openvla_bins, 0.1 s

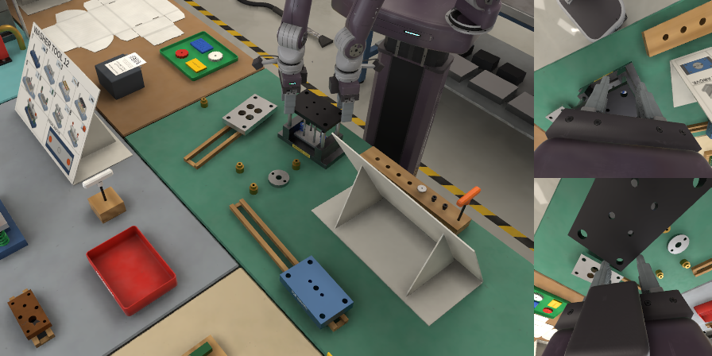R 60 -214 1516, -2 66 75, 12 74 -66, 48. L 218 -189 1495, 4 67 74, 12 73 -67, 47. Base. Camera 1974, 0 -67 -74

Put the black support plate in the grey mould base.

127 130 130 128 128 128 119 127 130 129 128 129 128 119 128 128 128
